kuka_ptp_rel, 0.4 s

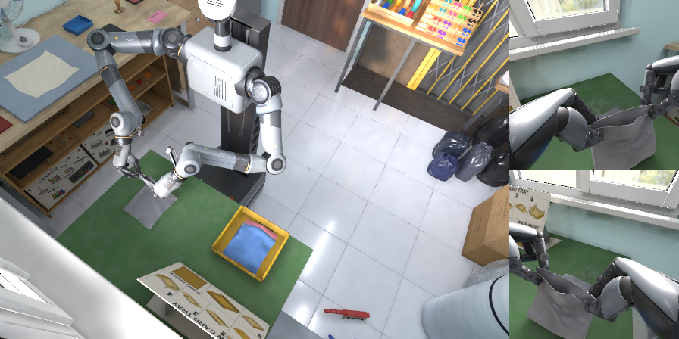R joints 66 72 -89 122 34 -35 101, 552 -76 140, -5 44 -89, 100 4 -4, 0, tips 16 32 124, 24 48 124, 6 48 125, -14 43 57. L joints 21 35 -36 119 29 -69 63, 553 46 142, -3 -45 -89, -100 2 3, 0, tips 17 -33 124, 24 -49 124, 6 -47 125, -14 -43 57. Torso joints 657. Base. Camera 894 627 1274, -48 -24 -84, -55 83 8

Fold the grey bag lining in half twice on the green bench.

R: PTP_REL {A1 6.68, A2 -9.25, A3 -4.50, A4 -12.55, A5 22.16, A6 1.87, A7 -11.97}
L: PTP_REL {A1 6.88, A2 -1.84, A3 1.10, A4 -13.98, A5 12.20, A6 -1.41, A7 -5.24}
